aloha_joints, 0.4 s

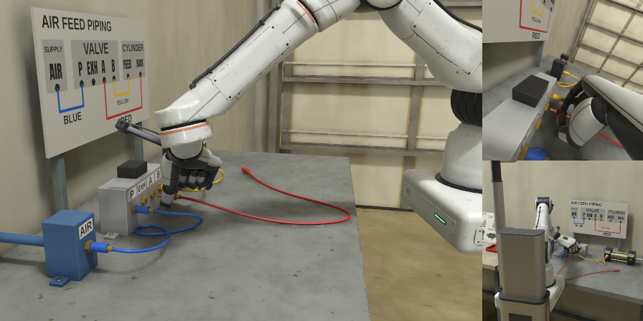R joints -13 48 84 -79 85 127, 717 -56 890, 25 -26 -93, -26 -95 20, 0, tips 25 53 154, 27 81 156, 9 64 89, -14 61 79, -31 60 72. Torso joints 543. Camera 588 891 1232, -2 -97 -26, -100 2 1
[-0.227, 0.829, 1.461, -1.372, 1.485, 2.219, 0.00, 0.025, 0.053, 0.154, 0.027, 0.081, 0.156, 0.009, 0.064, 0.089, -0.014, 0.061, 0.079, -0.031, 0.060, 0.072, 0.543]

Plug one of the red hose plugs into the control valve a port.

[-0.225, 0.829, 1.461, -1.372, 1.483, 2.218, 0.00, 0.027, 0.066, 0.148, 0.029, 0.069, 0.148, 0.009, 0.064, 0.089, -0.015, 0.061, 0.079, -0.031, 0.060, 0.072, 0.543]
